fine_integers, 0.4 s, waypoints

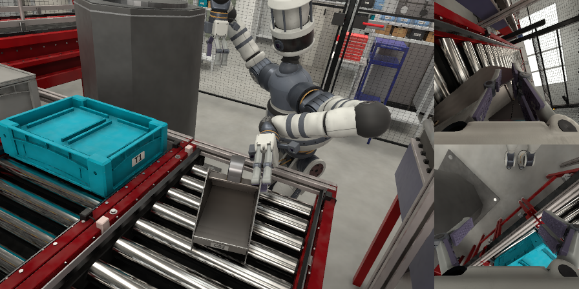R 323 -115 1080, 0 0 -100, 0 100 0, 120. L 396 465 943, 52 83 -19, 38 -3 92, 20. Camera 744 947 1358, -36 -80 -49, -93 35 11
32348,-11538,108025,-15,-31392,-9,11998,39572,46530,94317,10180,20860,19112,1957

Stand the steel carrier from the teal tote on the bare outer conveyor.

32361,-11554,108139,-14,-31405,-13,12000,39604,46502,93587,9710,20702,19003,5577
